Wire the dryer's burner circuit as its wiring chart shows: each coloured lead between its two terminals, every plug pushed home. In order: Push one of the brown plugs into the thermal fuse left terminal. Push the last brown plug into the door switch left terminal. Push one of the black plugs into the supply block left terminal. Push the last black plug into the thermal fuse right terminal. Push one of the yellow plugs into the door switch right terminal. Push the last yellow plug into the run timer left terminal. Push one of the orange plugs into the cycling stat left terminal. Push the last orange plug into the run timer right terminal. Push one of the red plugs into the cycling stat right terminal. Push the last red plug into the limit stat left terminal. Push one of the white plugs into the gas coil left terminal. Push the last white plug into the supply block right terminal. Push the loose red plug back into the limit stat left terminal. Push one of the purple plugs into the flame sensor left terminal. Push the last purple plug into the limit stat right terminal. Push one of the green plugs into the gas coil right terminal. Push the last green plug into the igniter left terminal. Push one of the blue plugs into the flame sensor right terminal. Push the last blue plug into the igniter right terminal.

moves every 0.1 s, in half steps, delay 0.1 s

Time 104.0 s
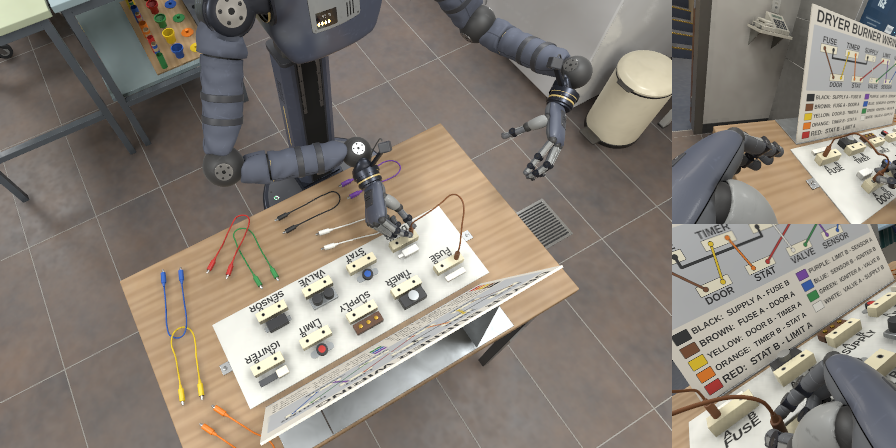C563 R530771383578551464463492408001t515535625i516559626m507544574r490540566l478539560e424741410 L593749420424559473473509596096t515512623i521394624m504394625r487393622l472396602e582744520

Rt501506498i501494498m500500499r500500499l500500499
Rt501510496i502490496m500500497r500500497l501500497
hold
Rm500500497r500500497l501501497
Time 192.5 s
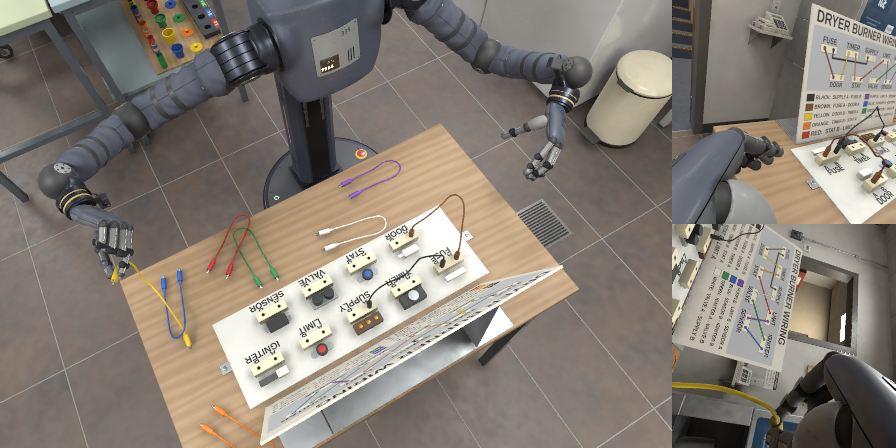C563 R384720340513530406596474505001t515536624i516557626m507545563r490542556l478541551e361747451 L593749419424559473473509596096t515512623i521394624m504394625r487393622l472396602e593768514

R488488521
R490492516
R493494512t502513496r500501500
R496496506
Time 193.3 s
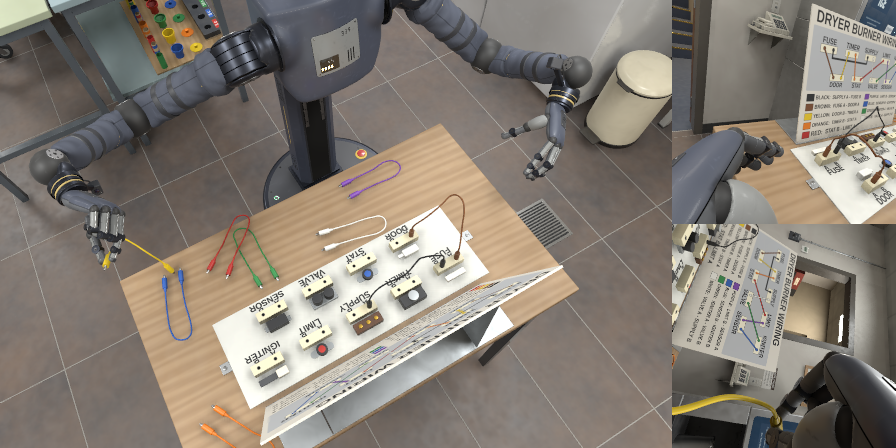C563 R381717345513530406596474505001t515536624i516557626m507545563r490543556l478541551e361748452 L593749419424559473473509596096t515512623i521394624m504394625r487393622l472396602e593768514

hold
R509492500505504497500
R518484500510508493500
R529476501516512488500
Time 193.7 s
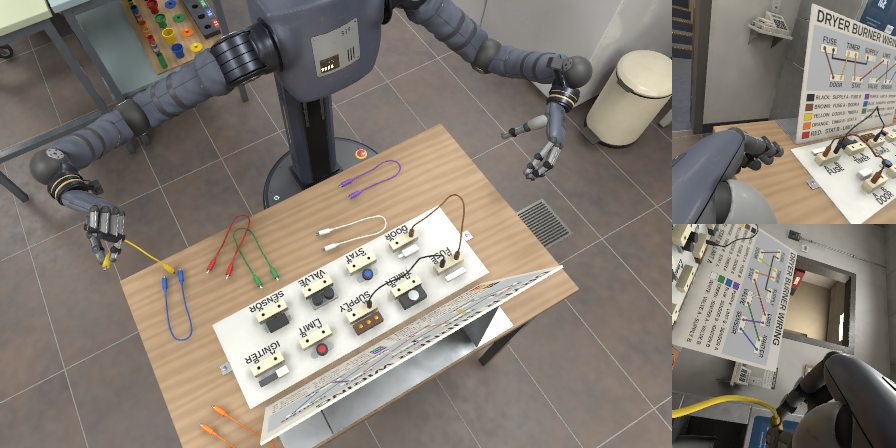C563 R382716345512532406596472503001t515536624i516557626m507545563r490543556l478541551e361747453 L593749419424559473473509596096t515512623i521394624m504394625r487393622l472396602e593768514

R535472503521514483500e485468510
R537468504523514483500
R537466504523514483500e490470494
R539472503521514483500e495484485
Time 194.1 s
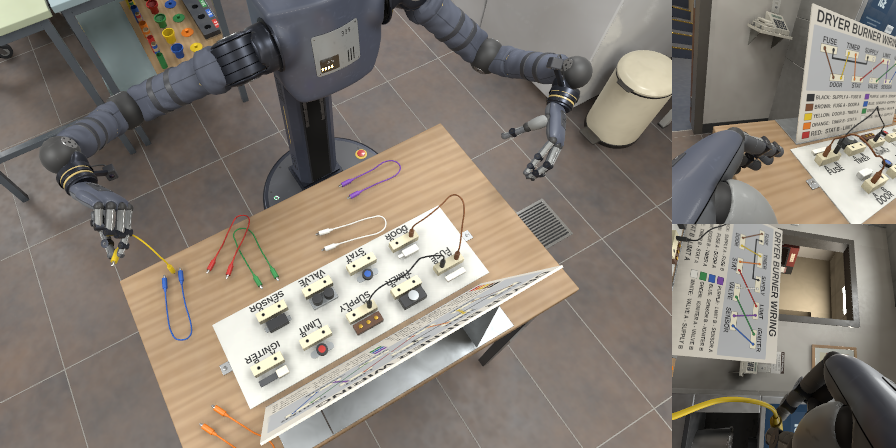C563 R389711346507545411592462488001t515536624i516557626m507545563r490543556l478541551e358740453 L593749419424559473473509596096t515512623i521394624m504394625r487393622l472396602e593767515

R542482504521516483500e499492483
R546492504523516483500e502494481
R547496506523514483500e503494479
R547500506523514483500e502494477
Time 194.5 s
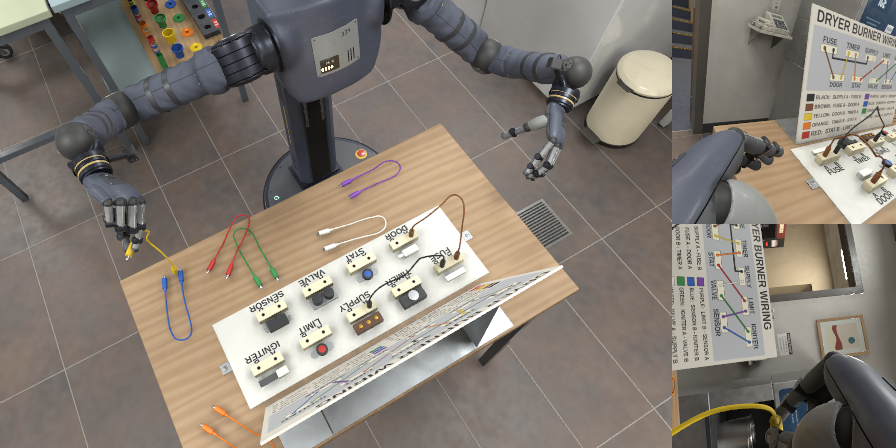C563 R398708347504558419584455471001t515536624i516557626m507545563r490543556l478541551e358738449 L593749419424559473473509596096t515512623i521394624m504394625r487393622l472396602e593767515

R545500505524516482500
R544498503524516482500
R544500503523514483500
R546498503523514483500
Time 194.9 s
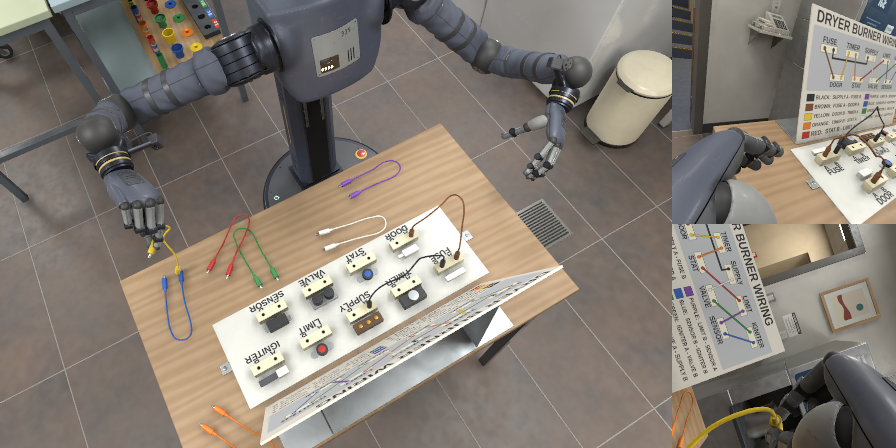C563 R408708348504571430574451454001t515536624i516557626m507545563r490543556l478541551e357734444 L593749419424559473473509596096t515512623i521394624m504394625r487393622l472396602e593768514

R546498503523516483500e502478468
R544498503523516483500
R544498503523516483500
R545498505523514483500
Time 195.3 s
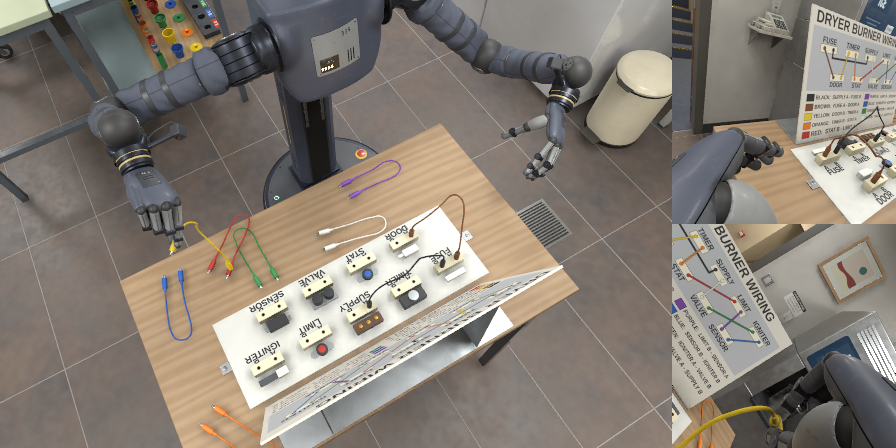C563 R419708349507582444560451436001t515536624i516557626m507545563r490543556l478541551e358729438 L593749419424559473473509596096t515512623i521394624m504394625r487393622l472396602e593768514

R547498506523514483500
R546500504524516482500
R546502503523516483500
R545506505523514483500
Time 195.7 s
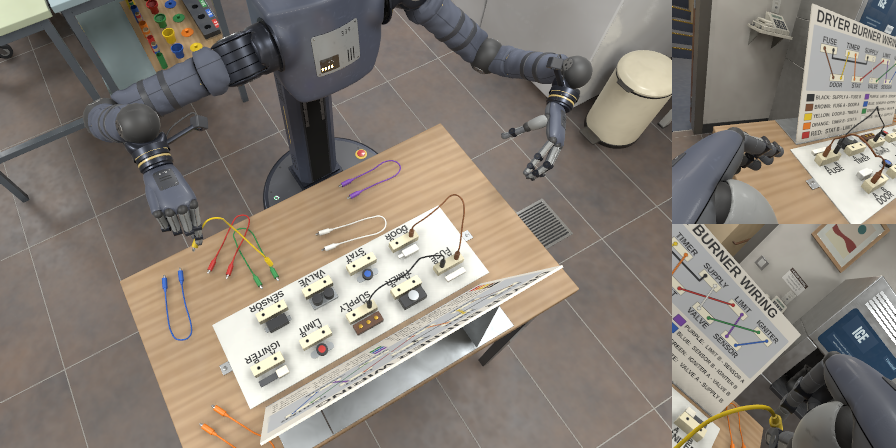C563 R428709350512589456547456424001t515536624i516557626m507545563r490543556l478541551e360722430 L593749419424559473473509596096t515512623i521394624m504394625r487393622l472396602e593768514

R544508508523514483500
R544508508523514483500
R545508507523514483500
R547508506524516484500
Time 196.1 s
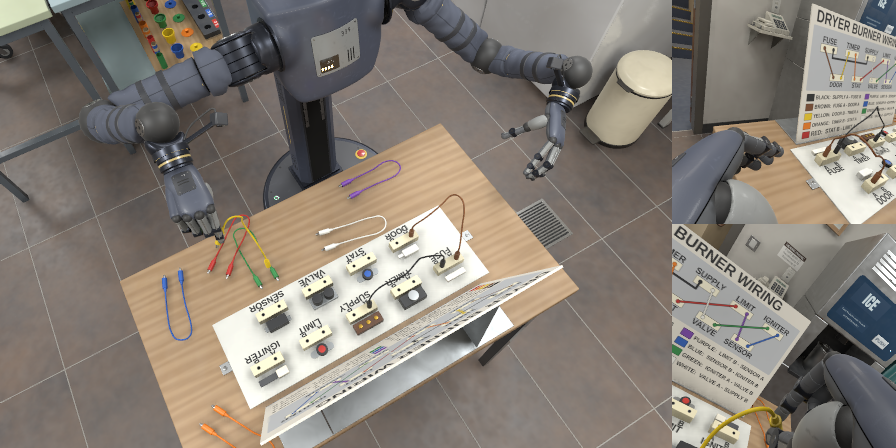C563 R439711353521593471532465412001t515536624i516557626m507545563r490543556l478541551e362716424 L593749419424559473473509596096t515512623i521394624m504394625r487393622l472396602e593768514

R545506507524516484500
R544506508523514483500
R544504508523514483500
R543506506524514482500
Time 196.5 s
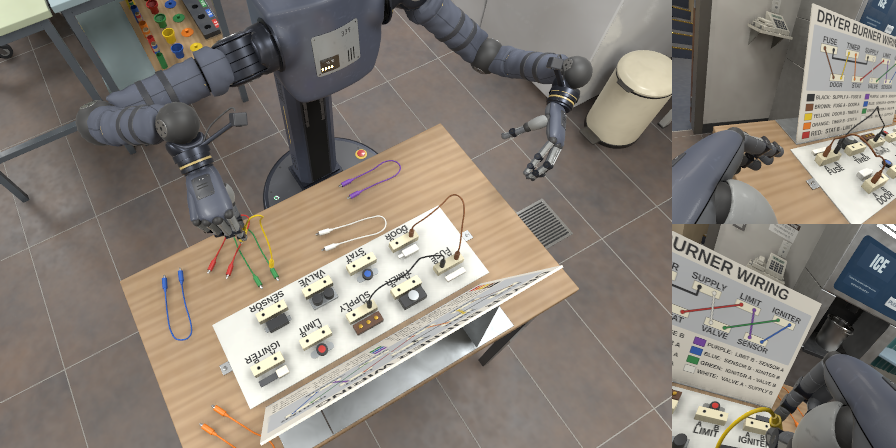C563 R449712355530594484518478404001t515536624i516557626m507545563r490543556l478541551e365710418 L593749419424559473473509596096t515512623i521394624m504394625r487393622l472396602e593768514

R542508504523514483500
R539506503519514484500
R533504504516512488500
R525504506513508489500
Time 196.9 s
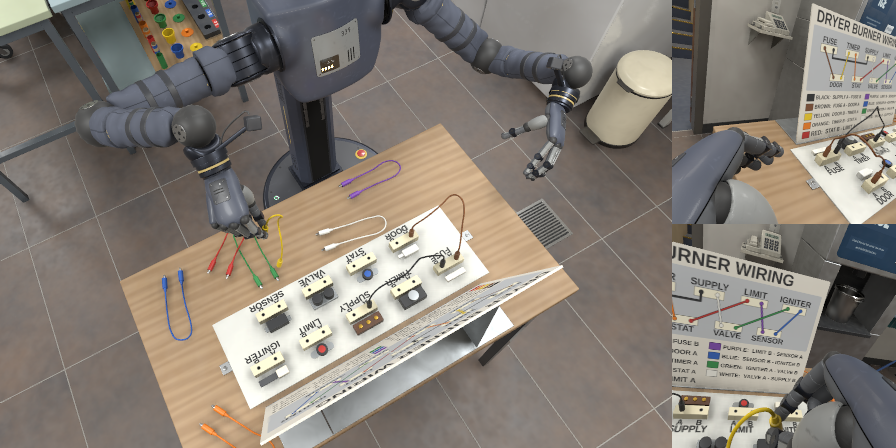C563 R457713356539592494507490401001t515536624i516557626m507545563r490543556l478541551e369705414 L593749419424559473473509596096t515512623i521394624m504394625r487393622l472396602e593768514

R518502505510506493500
hold
R503500501
hold
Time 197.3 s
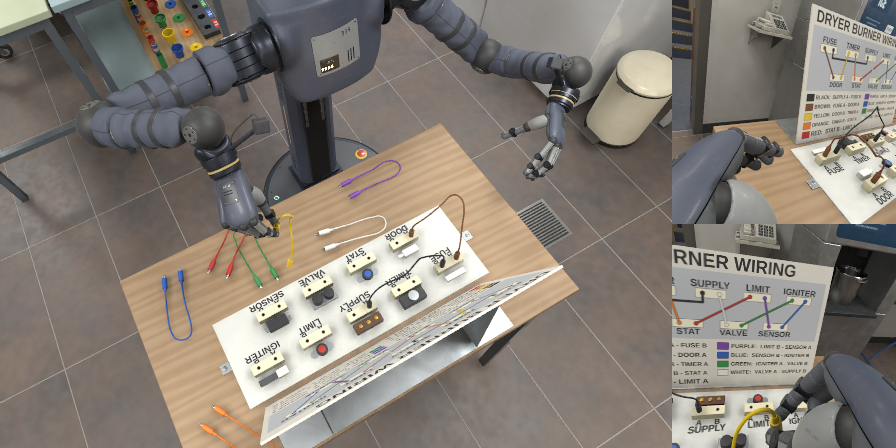C563 R460714357543590498503496400001t515536624i516557626m507545563r490543556l478541551e370704412 L593749419424559473473509596096t515512623i521394624m504394625r487393622l472396602e593768514

hold
hold
hold
hold
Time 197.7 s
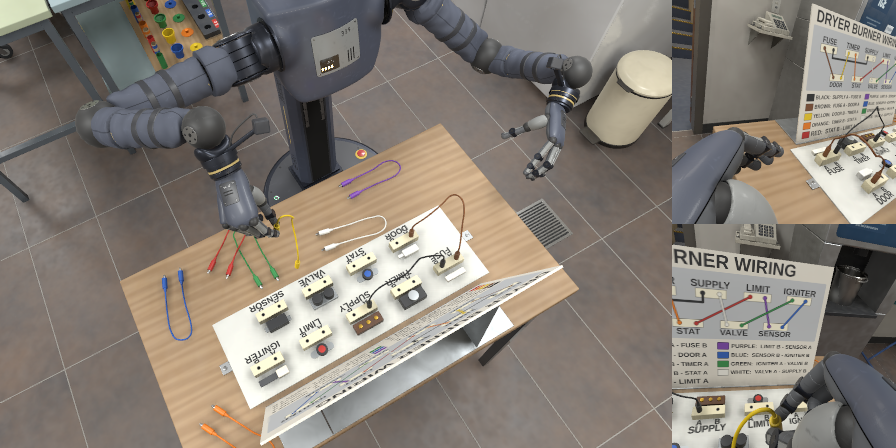C563 R460714357543590498504496400001t515536624i516557626m507545563r490543556l478541551e370704412 L593749419424559473473509596096t515512623i521394624m504394625r487393622l472396602e593768514

hold
hold
hold
hold
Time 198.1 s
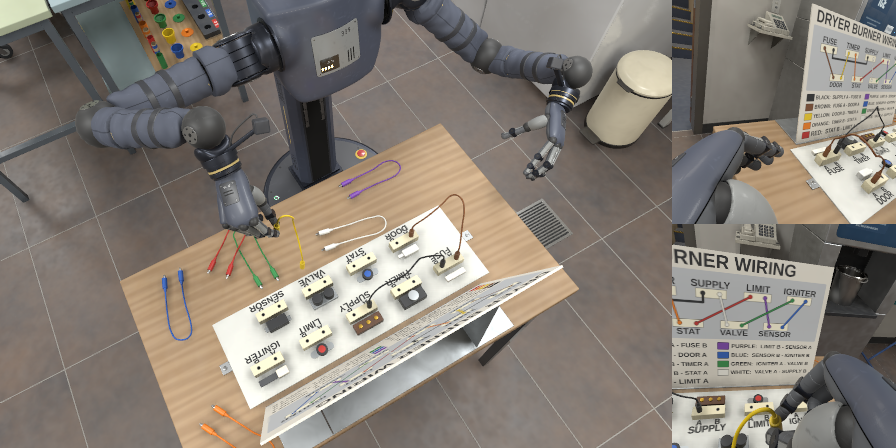C563 R460714357543590498504496400001t515536624i516557626m507545563r490543556l478541551e370704412 L593749419424559473473509596096t515512623i521394624m504394625r487393622l472396602e593768514

hold
hold
hold
hold
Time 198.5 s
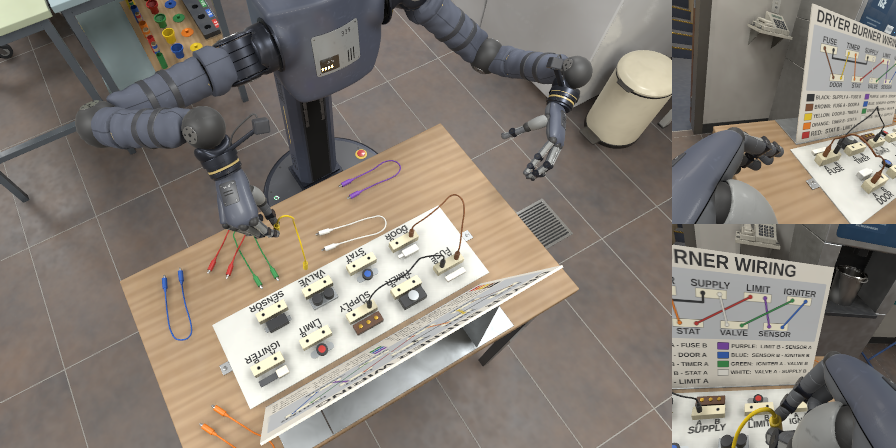C563 R460714357543590498504496400001t515536624i516557626m507545563r490543556l478541551e370704412 L593749419424559473473509596096t515512623i521394624m504394625r487393622l472396602e593768514

hold
hold
hold
hold
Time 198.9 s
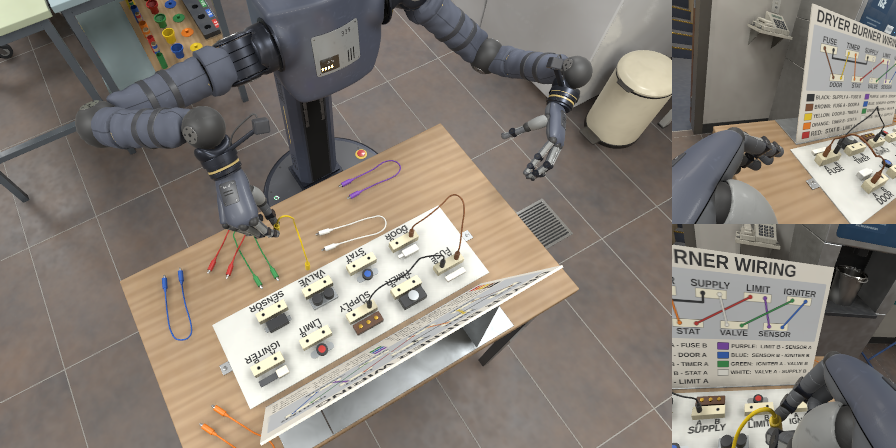C563 R460714357543590498504496400001t515536624i516557626m507545563r490543556l478541551e370704412 L593749419424559473473509596096t515512623i521394624m504394625r487393622l472396602e593768514

hold
hold
hold
hold
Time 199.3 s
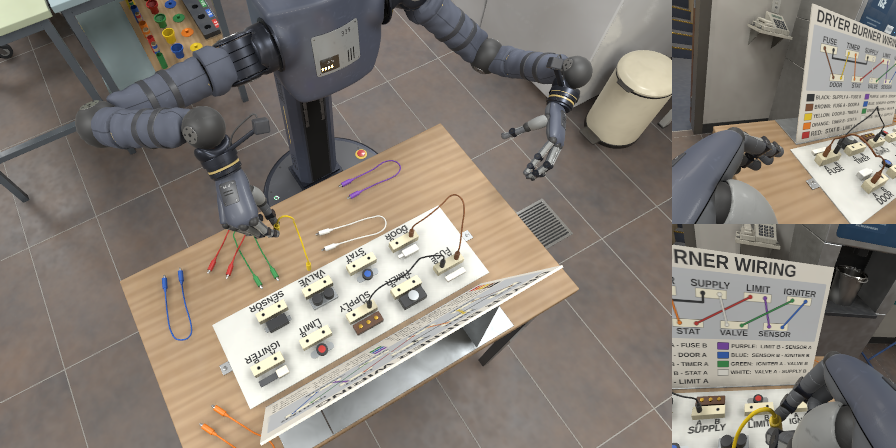C563 R460714357543590498504496400001t515536624i516557626m507545563r490543556l478541551e370704412 L593749419424559473473509596096t515512623i521394624m504394625r487393622l472396602e593768514

hold
hold
hold
hold
R495508507505504496500
